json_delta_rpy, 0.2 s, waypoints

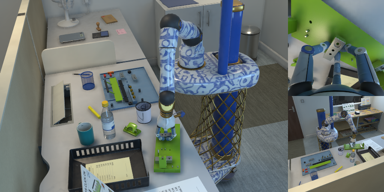R 319 359 48, 3 -11 -99, 30 95 -10, 22, tips 0 -26 147, 10 11 143, -11 11 143. Base. Camera 635 1588 1106, -15 -83 -54, -97 22 -6

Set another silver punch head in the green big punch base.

{"arm": {"position": {"x": 0.0, "y": 0.0, "z": -10.0}, "rotation": {"roll": 0.3, "pitch": 0.0, "yaw": 0.0}, "grip": 0.05, "thumb": {"thumb_x": 0.0, "thumb_y": 11.4, "thumb_z": -4.1}, "index": {"index_x": -0.9, "index_y": -6.3, "index_z": -1.4}, "middle": {"middle_x": 1.6, "middle_y": -6.2, "middle_z": -1.8}}, "base": {"forward": 0.4, "left": -0.4, "turn_left": 0.0}}
